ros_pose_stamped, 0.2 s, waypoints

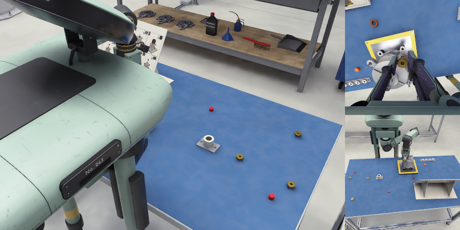R 473 188 184, 1 0 -100, -21 -98 0, 24. Base. Camera -223 -487 796, 65 46 -61, 58 -82 0
pose: {position: {x: 0.4734, y: 0.1883, z: 0.1838}, orientation: {x: 0.994, y: -0.108, z: 0.003, w: 0.001}}
gripper: {position: 0.0239}
base: {forward: 0.0000, left: 0.0000, turn_left: 0.000}

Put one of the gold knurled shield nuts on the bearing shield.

pose: {position: {x: 0.4734, y: 0.1882, z: 0.1731}, orientation: {x: 0.994, y: -0.108, z: 0.003, w: 0.001}}
gripper: {position: 0.0119}
base: {forward: -0.0003, left: 0.0004, turn_left: 0.001}
